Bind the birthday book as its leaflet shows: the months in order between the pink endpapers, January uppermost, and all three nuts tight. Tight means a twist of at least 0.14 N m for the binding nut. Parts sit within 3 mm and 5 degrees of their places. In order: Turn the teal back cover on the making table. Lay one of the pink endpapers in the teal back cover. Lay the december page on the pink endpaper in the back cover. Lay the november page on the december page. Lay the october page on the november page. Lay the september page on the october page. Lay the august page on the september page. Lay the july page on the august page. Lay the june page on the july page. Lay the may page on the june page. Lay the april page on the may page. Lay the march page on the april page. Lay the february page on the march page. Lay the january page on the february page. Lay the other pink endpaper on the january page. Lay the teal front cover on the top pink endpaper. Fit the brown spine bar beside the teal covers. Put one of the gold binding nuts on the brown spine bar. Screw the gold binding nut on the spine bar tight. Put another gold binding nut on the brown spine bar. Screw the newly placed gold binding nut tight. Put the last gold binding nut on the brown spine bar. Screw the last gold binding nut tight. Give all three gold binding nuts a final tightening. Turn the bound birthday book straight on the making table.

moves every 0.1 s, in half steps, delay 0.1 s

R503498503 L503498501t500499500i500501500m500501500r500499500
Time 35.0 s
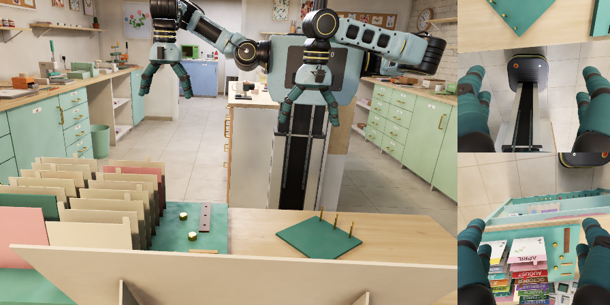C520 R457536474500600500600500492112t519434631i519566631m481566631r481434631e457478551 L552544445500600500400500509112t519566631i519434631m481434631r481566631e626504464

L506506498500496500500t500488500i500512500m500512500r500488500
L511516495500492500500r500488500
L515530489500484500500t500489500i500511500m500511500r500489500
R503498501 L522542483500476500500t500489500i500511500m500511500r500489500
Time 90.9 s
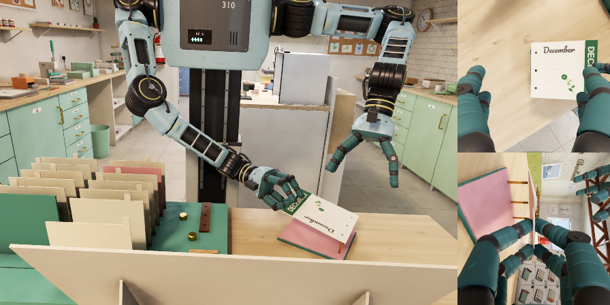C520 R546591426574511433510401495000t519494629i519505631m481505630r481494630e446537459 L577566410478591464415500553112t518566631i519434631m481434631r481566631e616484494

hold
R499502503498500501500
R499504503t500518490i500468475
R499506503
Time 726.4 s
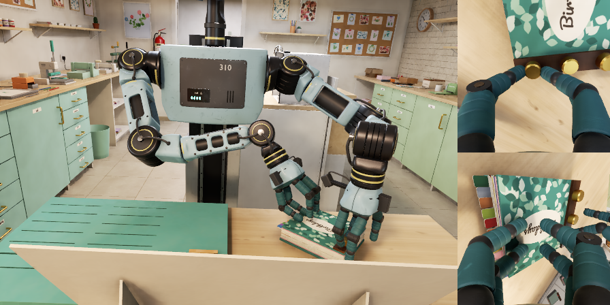C520 R553596419552576461561435455014t519485631i519515631m481515631r481485631e450569450 L570596389500600500572500569015t518515631i519483632m481444631r481556631e597550460

L492498496500546500500
L491498497500562500500
L488498495500580500500
L486500496500592500500
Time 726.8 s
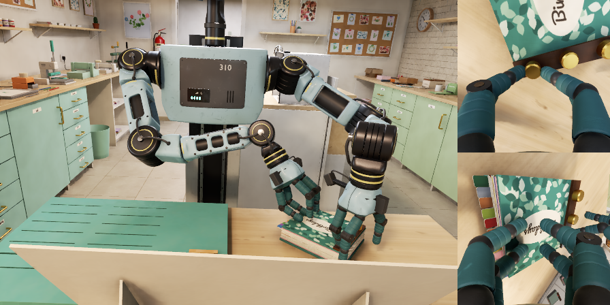C520 R553596419552576462561435455014t519485631i519515631m481515631r481485631e450569450 L570596388500600500585500552016t518515632i519483632m481444631r481556631e597550459

L484500497500600500500
Rt501481504 L483498499500602500500
L484498501500604500500
L485498505500604500500
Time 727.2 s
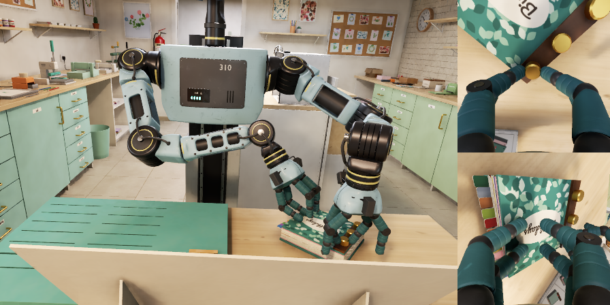C520 R553596419552576462561435455014t519485631i519515631m481515631r481485631e450569450 L567596387500600499600500500016t518515631i519483632m481444631r481556631e597549458

L483498507500606500500
L485500511500606500500
L485500513500604500500
L487500512500604500500
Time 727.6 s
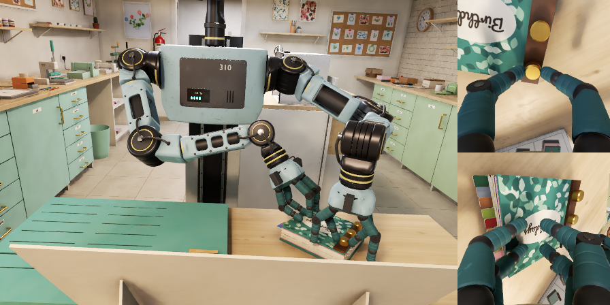C520 R553596419552576462561435455014t519485631i519515631m481515631r481485631e450569450 L564596388500600499582500443016t518515632i519483632m481444631r481556631e597547457

L490498514500604500500
L490500516500604500500
L495500516500604500500
L497500518500604500500
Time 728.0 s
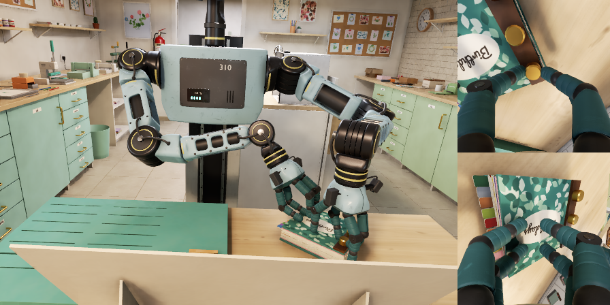C520 R553596419552576462561435455014t519485631i519515631m481515631r481485631e450569450 L563596390500600500536500407016t518515632i519483632m481444631r481556631e598546458

L499500517500606500500
L501500516500606500500
L503500516500604500500
L505500515500602500500
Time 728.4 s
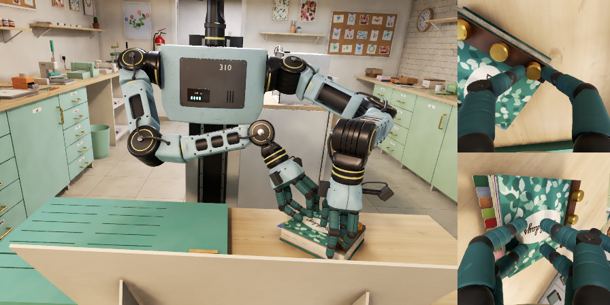C520 R553596419552576462561435455014t519485631i519515631m481515631r481485631e449569450 L562596393499600500484500401015t518515632i519484632m481444631r481556631e600544460

Rt500481503 L506500513500594500500
Rt500482503 L507498510500584500500
Rr500481504 L509498508500568500500
L508500504500552500500
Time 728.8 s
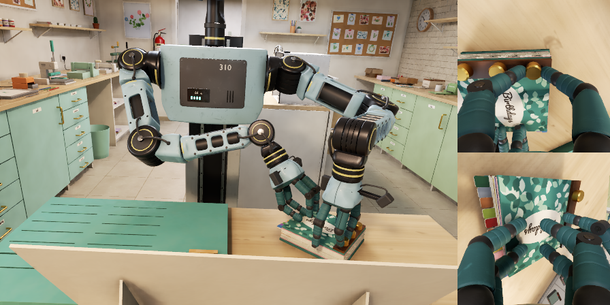C520 R553596419552576462561435455015t519484631i519515631m481515631r481484631e450569450 L563596395499600500433499426015t518515632i519484632m481444631r481556631e602543461

L505500503502532499500
Rt499483503
hold
L500500500500502500500
